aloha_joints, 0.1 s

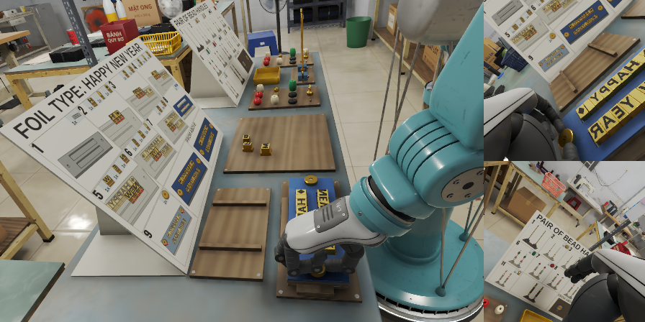R joints 41 8 -35 118 8 -114 38, 464 -89 320, 0 0 -100, 100 0 0, 96, tips 15 -12 123, 21 106 124, 4 106 125. L joints -17 84 -54 87 -64 -23 164, 215 572 16, 0 0 -100, -96 -27 0, 9, tips 19 -29 106, 18 -63 108, 6 -44 71. Torso joints 426. Base. Camera 170 822 379, 38 -73 -56, -92 -38 -13
[-0.295, 1.460, -0.943, 1.510, -1.112, -0.394, 2.866, 0.10, 0.019, -0.029, 0.106, 0.018, -0.063, 0.108, 0.006, -0.044, 0.071, 0.723, 0.138, -0.609, 2.055, 0.141, -1.994, 0.668, 1.00, 0.015, -0.012, 0.123, 0.021, 0.106, 0.124, 0.004, 0.106, 0.125, 0.426, 0.000, 0.000, 0.000]

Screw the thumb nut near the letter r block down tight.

[-0.294, 1.456, -0.943, 1.506, -1.116, -0.393, 2.867, 0.00, 0.014, -0.035, 0.105, 0.021, -0.058, 0.106, 0.006, -0.044, 0.071, 0.723, 0.137, -0.609, 2.055, 0.140, -1.994, 0.668, 1.00, 0.015, -0.012, 0.123, 0.021, 0.106, 0.124, 0.004, 0.106, 0.125, 0.426, 0.000, 0.000, 0.000]
